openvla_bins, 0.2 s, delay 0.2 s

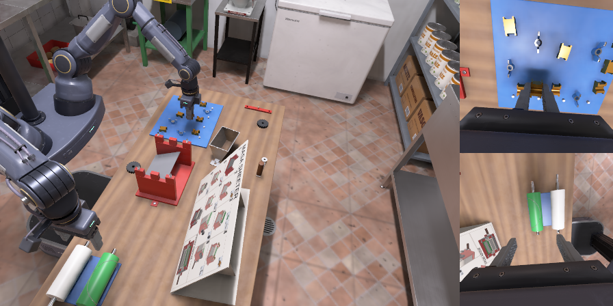R -355 209 721, -8 67 73, -97 -23 11, 75. L -173 -167 1309, -8 68 73, 22 -70 67, 20. Base. Camera 933, 8 -67 -73

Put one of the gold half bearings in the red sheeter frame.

128 128 128 128 128 128 174 129 129 104 128 128 128 1 128 128 128
